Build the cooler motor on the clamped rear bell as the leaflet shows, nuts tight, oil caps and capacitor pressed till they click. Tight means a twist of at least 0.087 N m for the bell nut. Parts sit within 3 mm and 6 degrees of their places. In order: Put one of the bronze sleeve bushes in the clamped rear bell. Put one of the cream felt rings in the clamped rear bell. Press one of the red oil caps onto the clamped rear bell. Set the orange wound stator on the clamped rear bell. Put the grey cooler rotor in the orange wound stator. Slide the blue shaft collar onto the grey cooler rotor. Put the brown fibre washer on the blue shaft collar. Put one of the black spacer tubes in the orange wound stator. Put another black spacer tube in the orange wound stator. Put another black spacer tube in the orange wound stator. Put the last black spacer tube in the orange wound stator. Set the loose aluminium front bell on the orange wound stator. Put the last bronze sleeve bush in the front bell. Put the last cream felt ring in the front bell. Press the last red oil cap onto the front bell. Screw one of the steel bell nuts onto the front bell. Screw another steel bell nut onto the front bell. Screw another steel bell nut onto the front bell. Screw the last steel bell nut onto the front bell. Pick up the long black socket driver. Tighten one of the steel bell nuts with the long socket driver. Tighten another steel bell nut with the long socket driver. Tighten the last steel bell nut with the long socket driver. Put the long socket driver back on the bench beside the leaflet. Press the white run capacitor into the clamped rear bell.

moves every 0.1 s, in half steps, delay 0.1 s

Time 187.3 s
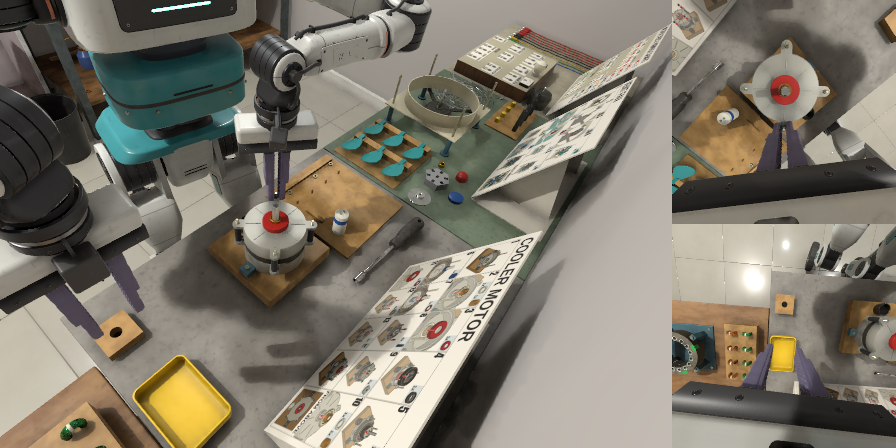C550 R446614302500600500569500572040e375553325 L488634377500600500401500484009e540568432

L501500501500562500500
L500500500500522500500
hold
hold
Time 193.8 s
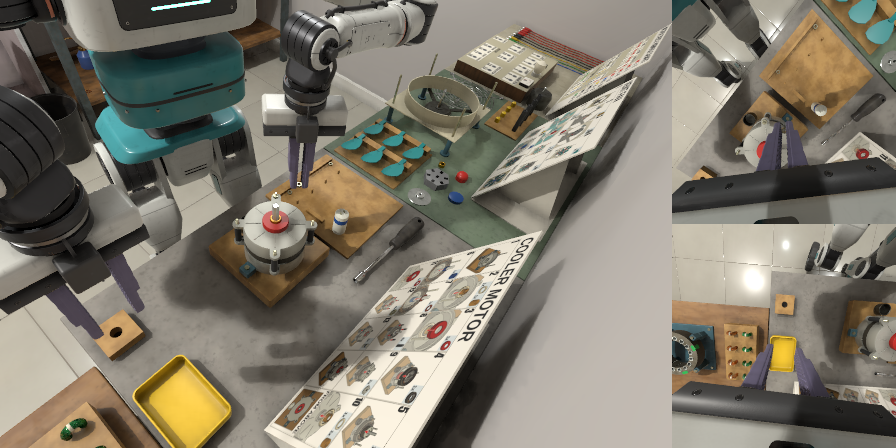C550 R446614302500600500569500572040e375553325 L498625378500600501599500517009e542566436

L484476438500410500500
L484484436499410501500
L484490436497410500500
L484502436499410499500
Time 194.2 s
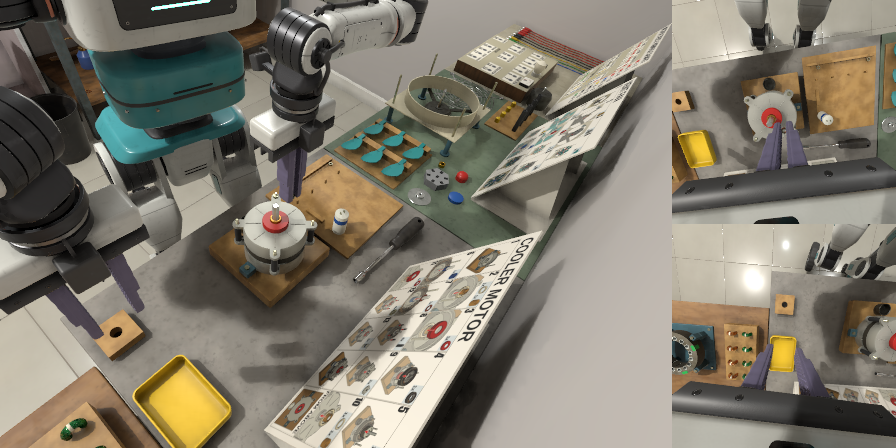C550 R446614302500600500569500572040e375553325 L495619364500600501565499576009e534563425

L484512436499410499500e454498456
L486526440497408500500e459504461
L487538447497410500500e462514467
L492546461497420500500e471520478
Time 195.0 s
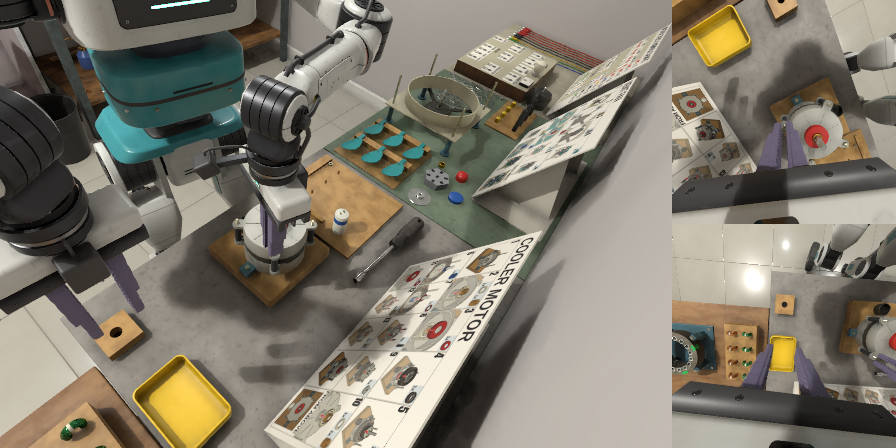C550 R446614302500600500569500572040e375552325 L490629343500600500447500585009e519567412

hold
hold
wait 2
L501500501
L501504501
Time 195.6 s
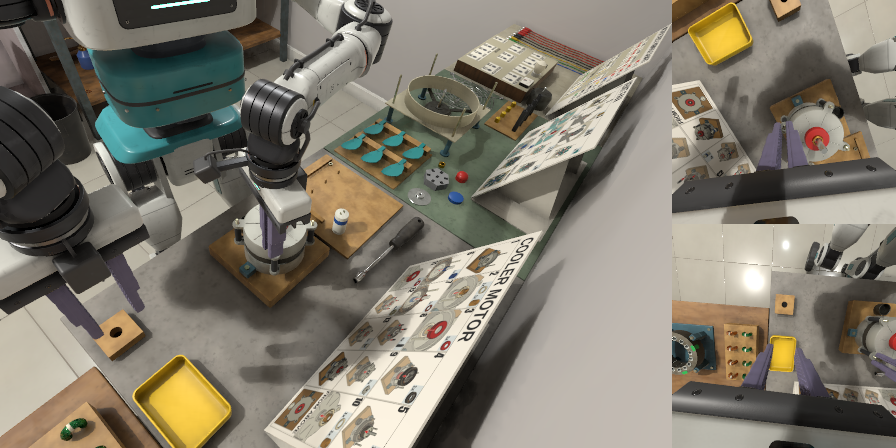C550 R446614302500600500569500572040e375553325 L490630343500600500446500584009e519567412

L501508501
L500508500
L500508500
L500510500
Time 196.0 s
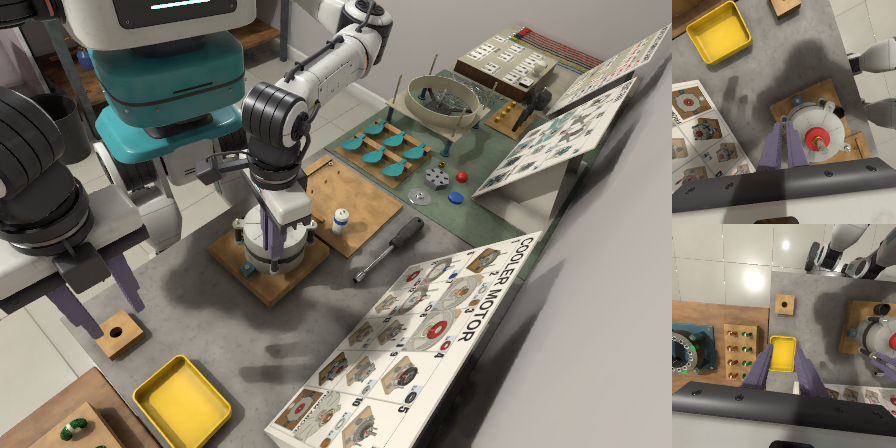C550 R446614302500600500569500572040e375553325 L490631343500600500446500584009e520568412

L500510500
L500508500
L501506501
hold
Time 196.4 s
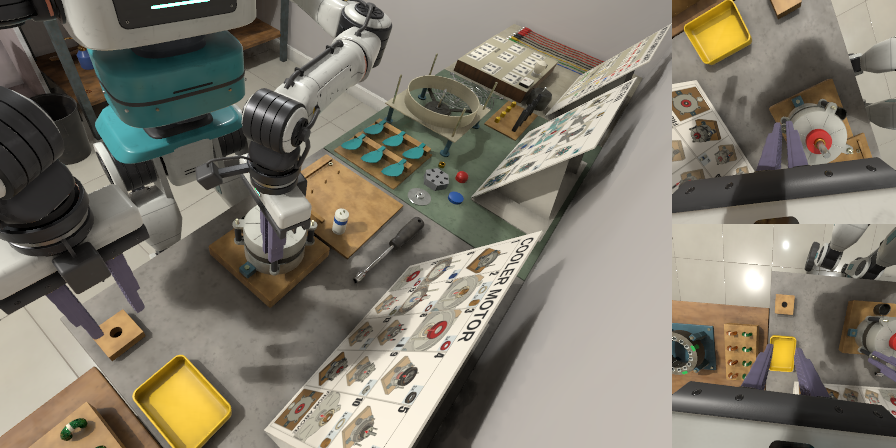C550 R446614302500600500569500572040e375553325 L490633343500600500446500584009e519569412

hold
L500504503500546500500
L498504504500592500500
L500504506500610500500e504494502
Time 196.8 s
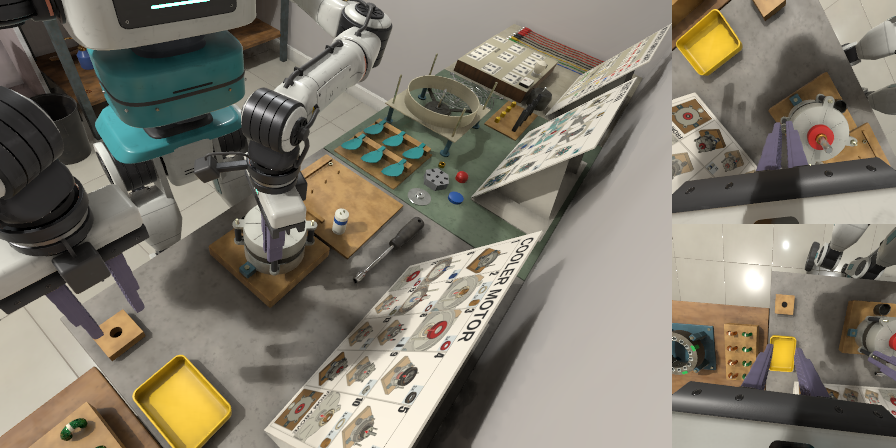C550 R446614302500600500569500572040e375553325 L490633343500600500458500591009e520569412

L501502504501612499500
L501502504501612499500
L503502506500610500500
L504502504500610500500
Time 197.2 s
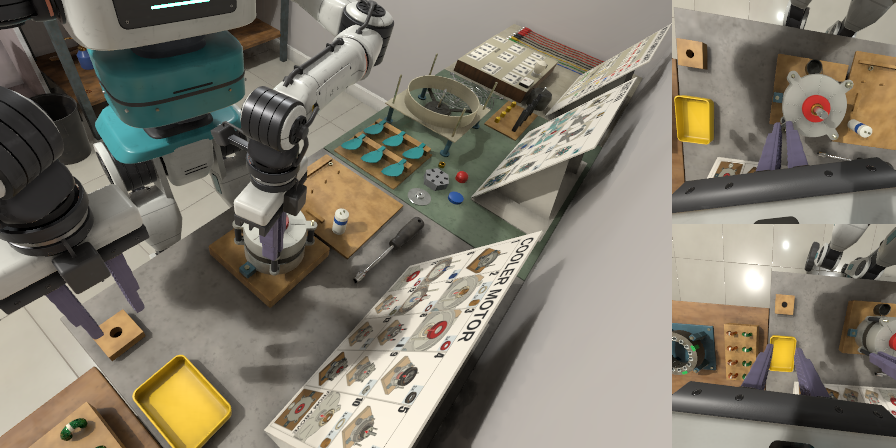C550 R446614302500600500569500572040e375553325 L490633344500600500549500587009e520568413

L504502504501610499500e503496503
L503502503501610499500
L504502502501610499500
L504502502500610500500e501494499
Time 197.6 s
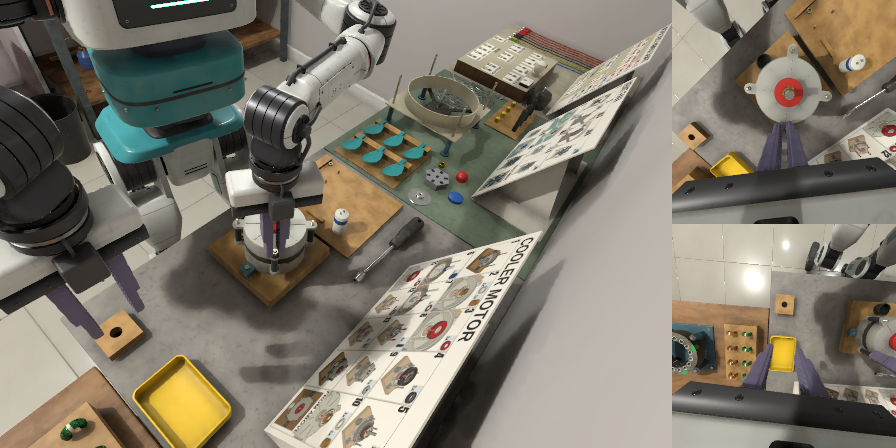C550 R446614302500600500569500572040e375552325 L491633344500600500595500533009e521568413

L504502502500610500500
L504502499501610499500
L504500499501610499500
L504500499500612500500e499494499
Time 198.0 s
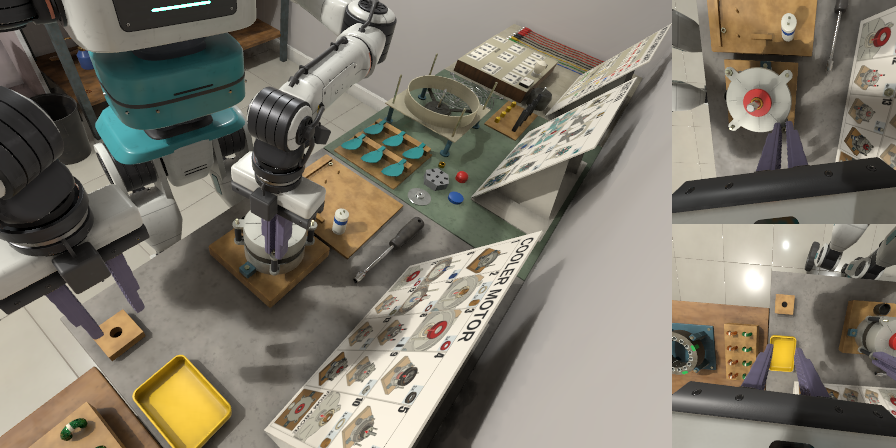C550 R446614302500600500569500572040e375553325 L491633344500600500582500443009e521568413

L503500497500612500500
L501500499500610500500
L500500497500610500500
L500500497500610500500e497492497
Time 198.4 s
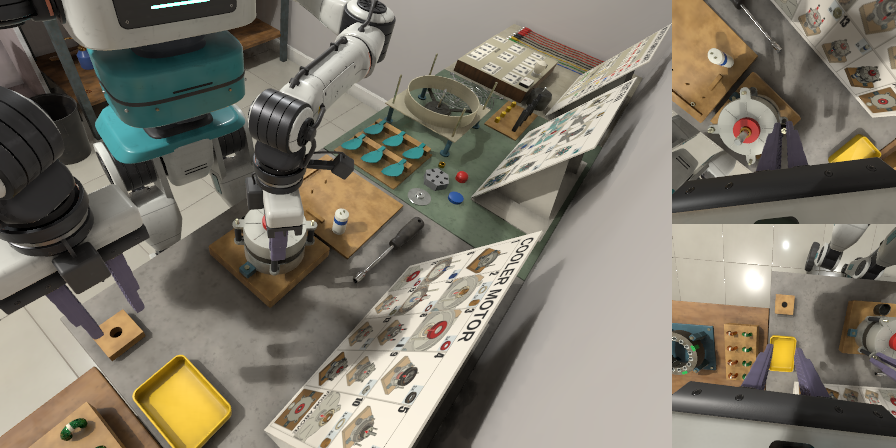C550 R446614302500600500569500572040e375553325 L492633344500600500512500401009e521567413

L500500497500610500500
L499500499500610500500
L499500499500610500500
L497500500500610500500e497494497
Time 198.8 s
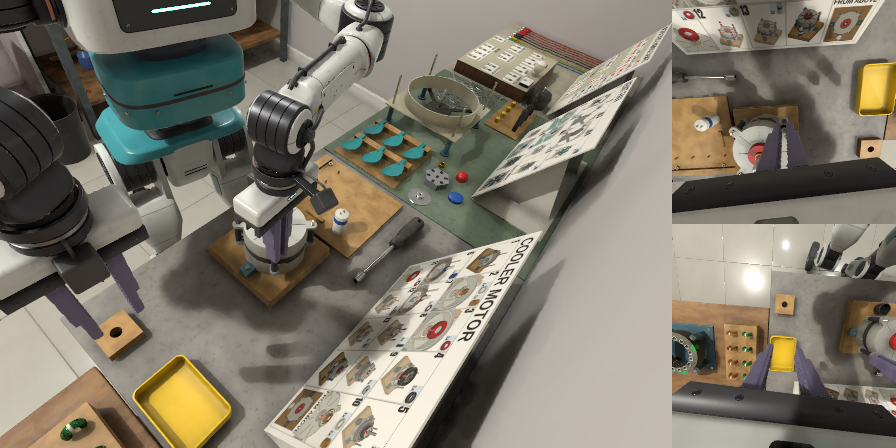C550 R446614302500600500569500572040e375553325 L492633343500600500434500425009e520567412

L497500500500610500500
L497500500500612500500
L497498500500604500515
L499498501500564500507
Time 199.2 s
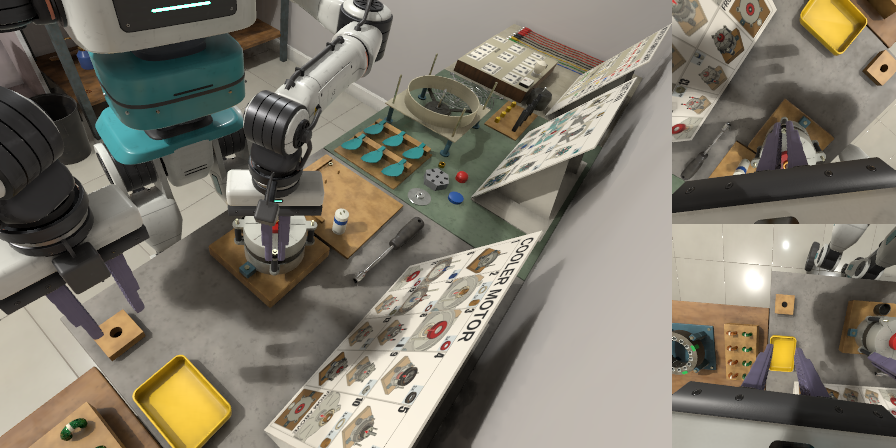C550 R446614302500600500569500572040e375553325 L491633343500600500401500488009e520566412

hold
hold
L500500500501492501500
L500500500500452500500e500494500
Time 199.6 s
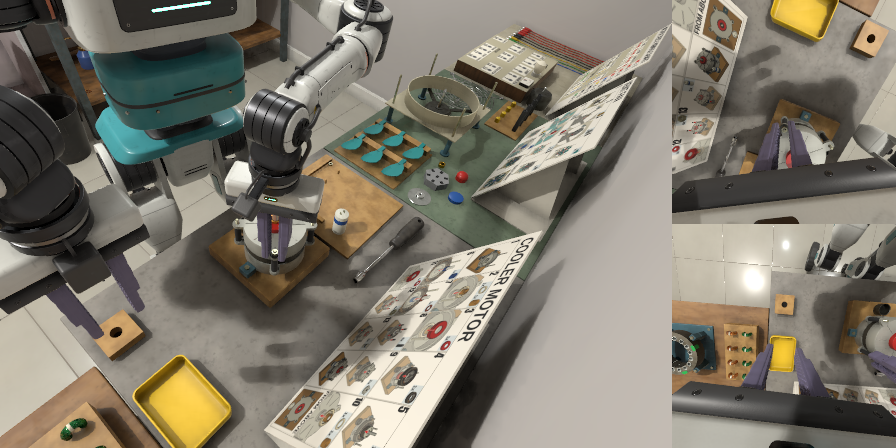C550 R446614302500600500569500572040e375553325 L491633343500600500401500516016e520567412

L501500501500408500500
L504500502500388500500
L504502502500386500500e504502504
L503500503500386500500
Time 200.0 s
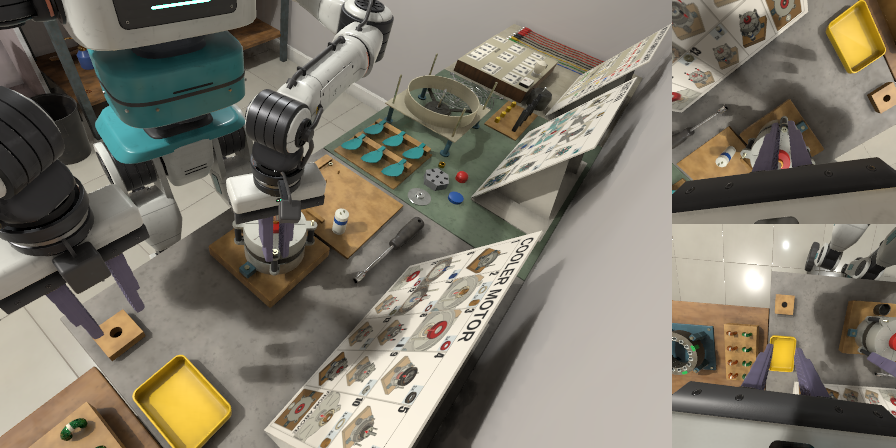C550 R446614302500600500569500572040e375553325 L491633343500600500413500450016e520567412

L500500503500386500500
L500500503500384500500e501498499
L500498503500384500500
L500498503500386500500
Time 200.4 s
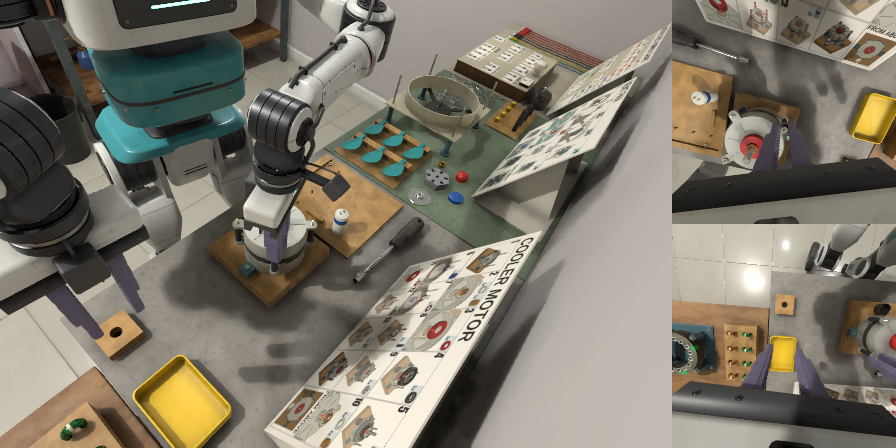C550 R446614302500600500569500572040e375553325 L492633344500600500482500402016e521567413

L499500501500386500500
L499502501503386500500e499498501
L499500501501386501500
L499498501500384500500
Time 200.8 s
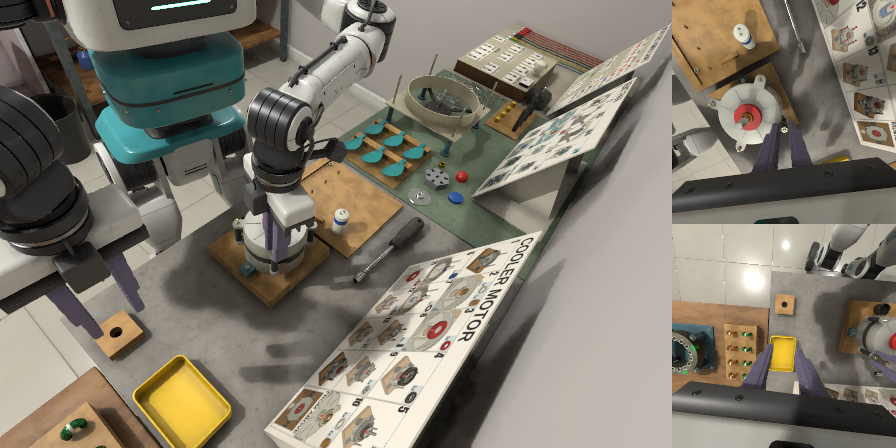C550 R446614302500600500569500572040e375553325 L491633344500600500563500423016e521567413

L499500501500384500500
L497500500500386500500e499498499
L497500500500386500500
L499498499500386500500
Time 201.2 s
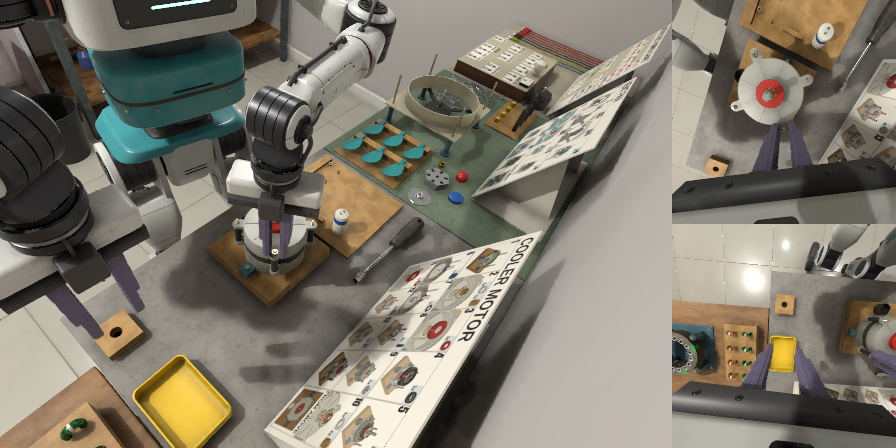C550 R446614302500600500569500572040e375553325 L491633344500600500600500499016e521567413

L499500499501384501500e496498496
L499500499501384501500
L499500499500386500500
L500500500500386500500
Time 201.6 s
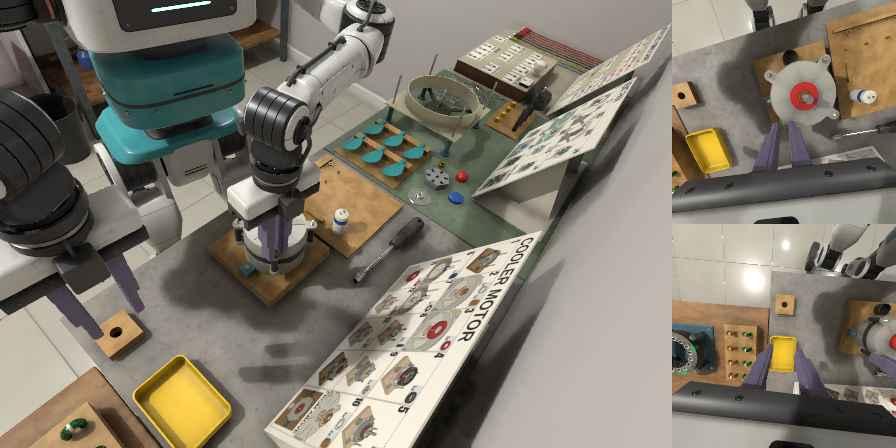C550 R446614302500600500569500572040e375553325 L491633344500600500565500576016e521567413

L500500500500386500500
L501500499500384500500e499498499
L501500499500392500484
L501500501500434500500
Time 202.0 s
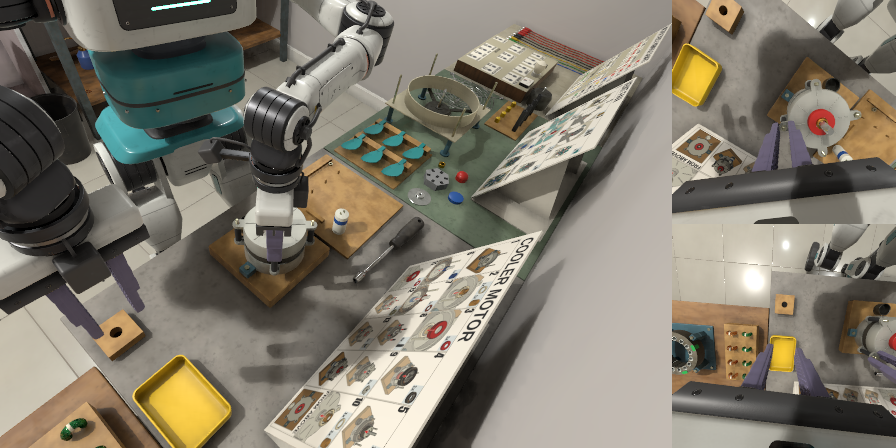C550 R446614302500600500569500572040e375553325 L491633344500600500484500599016e520568413

L501502501500478500500
L500500500
hold
hold
hold
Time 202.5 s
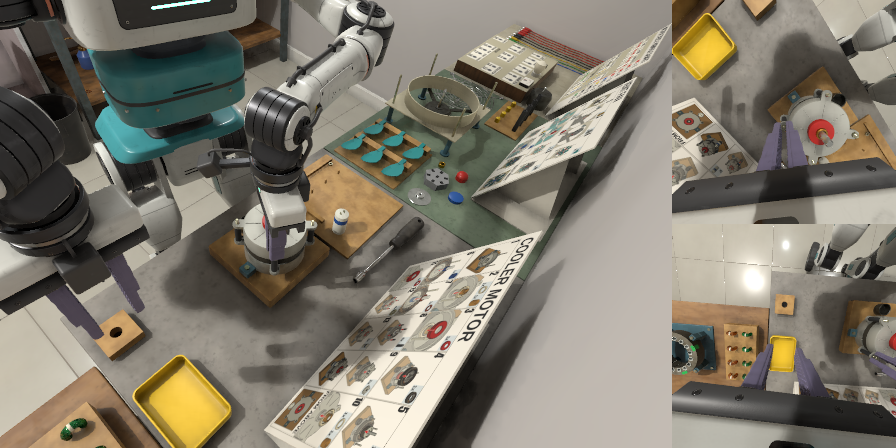C550 R446614302500600500569500572040e375553325 L491633344500600500465500594009e520568413

hold
L500500500500548500500
L500500500500596500500
L499500501500614500500e501496501
L499500501500614500500
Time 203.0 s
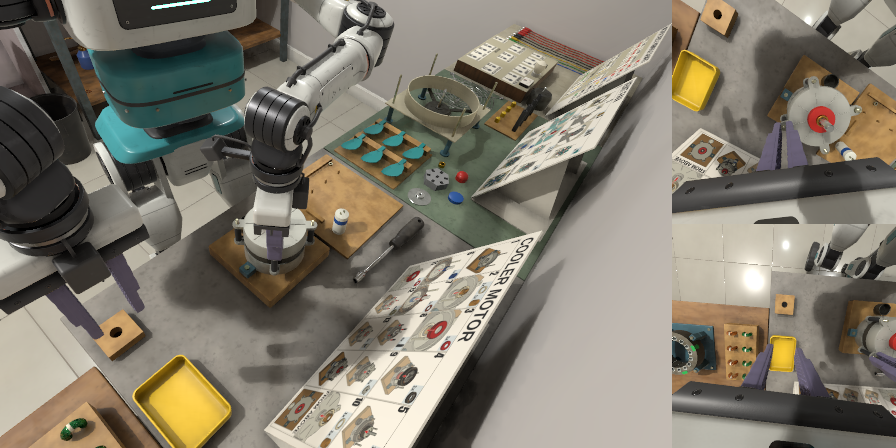C550 R446614302500600500569500572040e375553325 L491633343500600500511500599009e520569413

L499500501500614500500
L500500503501616499500e500494500
L500500503501616499500
L500500503501614499500
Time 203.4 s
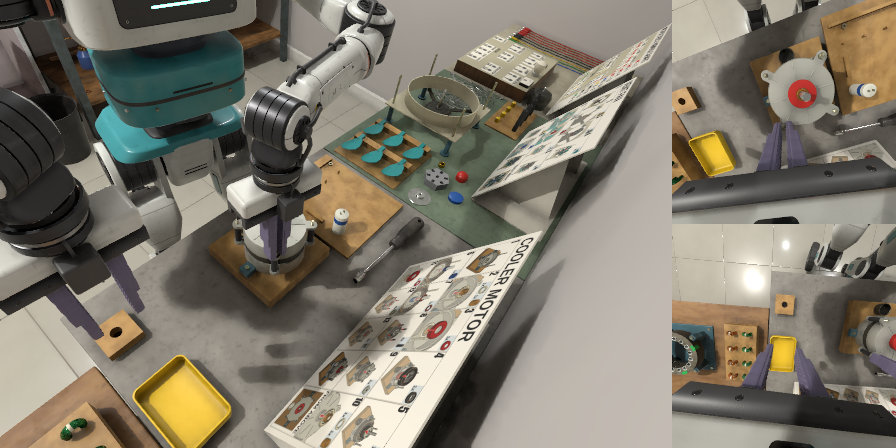C550 R446614302500600500569500572040e375553325 L491633343500600499583500555009e521568413

L500500503503614500500
L500500503503616500500e499494501
L500500503500616500500
L500500503500614500500
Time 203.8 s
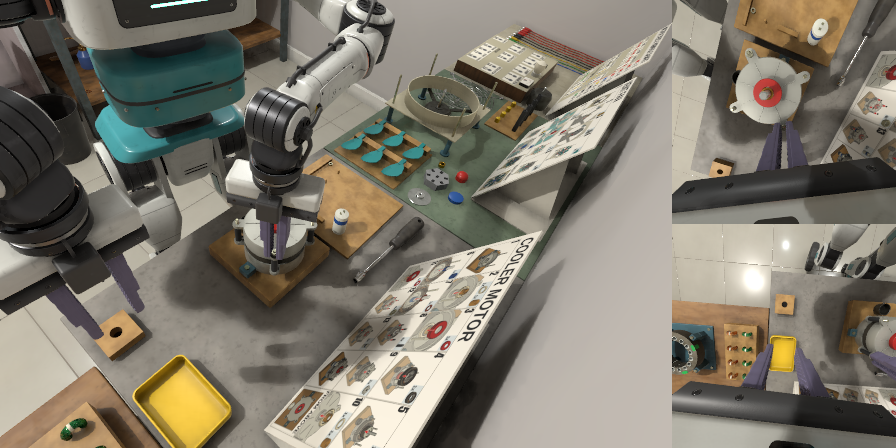C550 R446614302500600500569500572040e375552325 L491633343500600500596500471009e520567413

L501500501500614500500
L501500501501616499500e497494497
L501500501501616499500
L501500501500614500500
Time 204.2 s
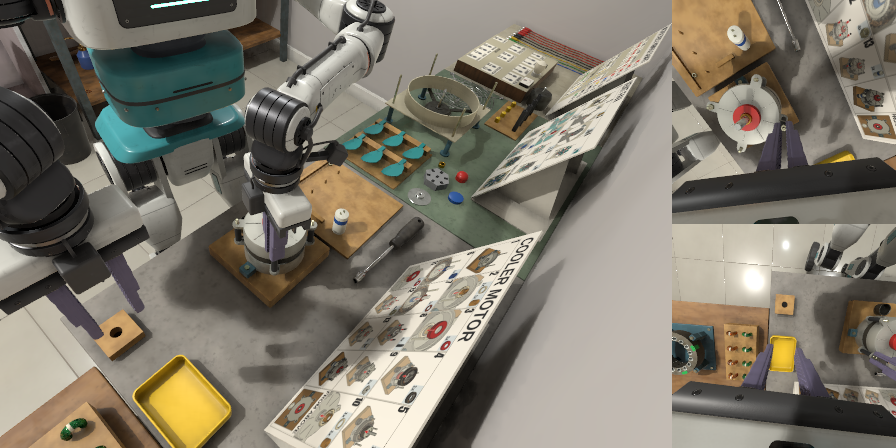C550 R446614302500600500569500572040e375552325 L491633343500600500539500408009e520567413

L501500501500614500500e501496501
L501500501500614500500
L501500501500616500500
L501500501500616500500
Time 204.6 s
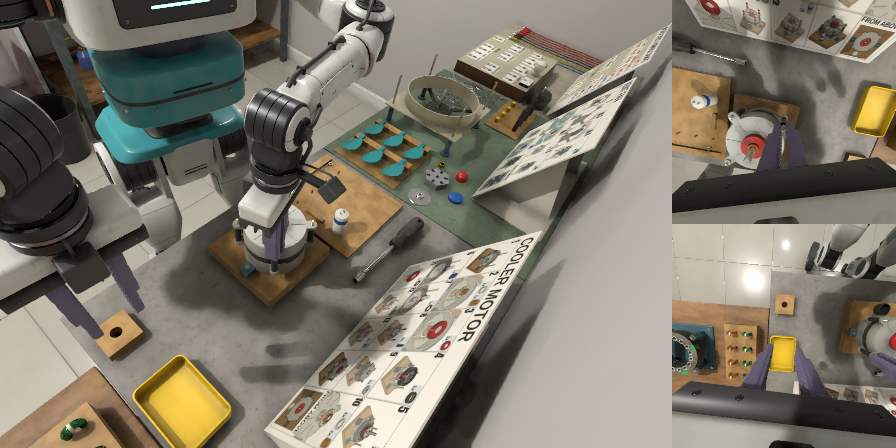C550 R446614302500600500569500572040e375553325 L491633344500600500455500411009e520567413

L501500501499614499500e501494499
L501500501500614500500
L501500501500616500500
L500500500500608500515e500494500
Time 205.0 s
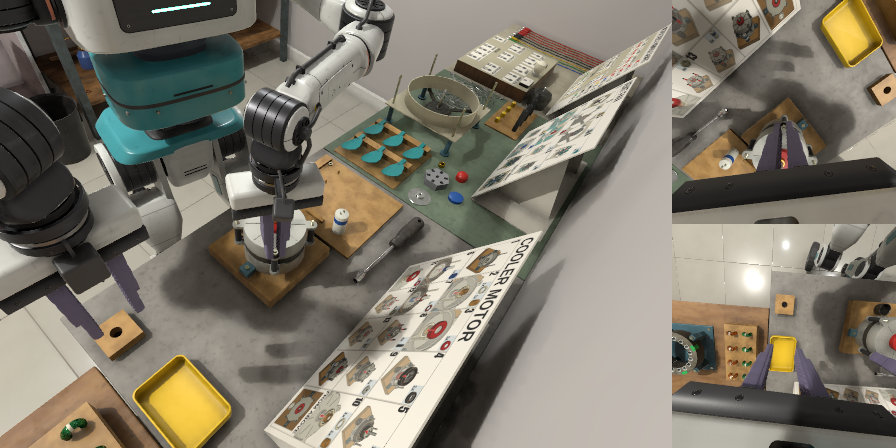C550 R446614302500600500569500572040e375554325 L491633344500600500403500477009e520566413

L500500500500566500507
L500500500500522500500
hold
hold
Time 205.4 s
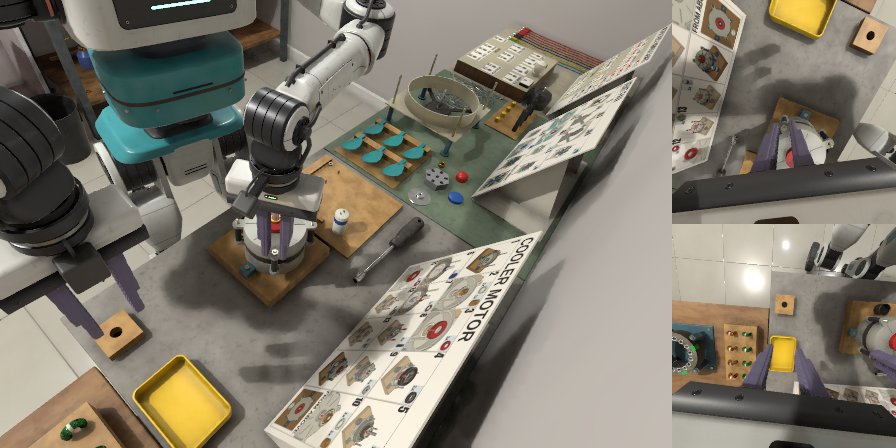C550 R446614302500600500569500572040e375553325 L491633344500600500402500518024e521566413

hold
L500498500500492500500
L500500500500452500500
L500500500500408500500
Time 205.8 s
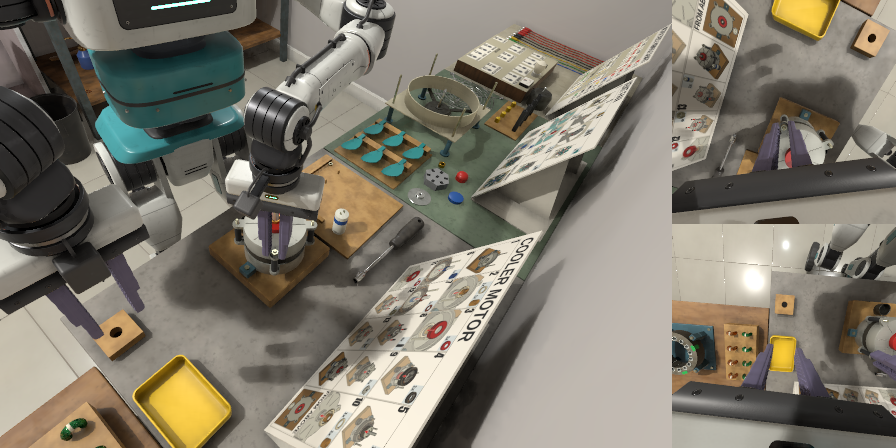C550 R446614302500600500569500572040e375553325 L491633344500600500401500510016e521566413

L500500500500388500500
L500500500500386500500e500500500
L500500500500386500500
L500500500500386500500
